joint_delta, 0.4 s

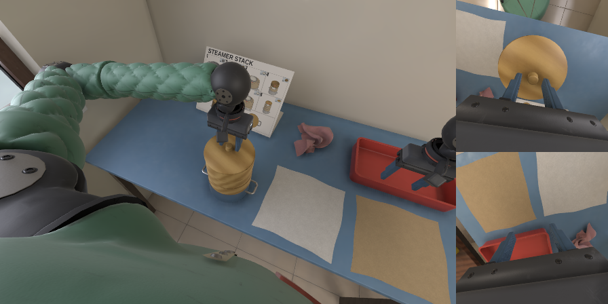R joints 94 67 -109 130 81 -77 65, 569 -303 234, 0 0 -100, 1 100 0, 70. L joints 59 55 -68 145 76 -102 84, 457 178 274, 0 0 -100, 1 100 0, 42. Torso joints 806. Base. Head 25 55. Camera 127 29 754, 51 24 -82, 42 -91 0

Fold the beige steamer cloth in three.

R500500500500500500500500 L533494522487548484497500 B500500500 E500500
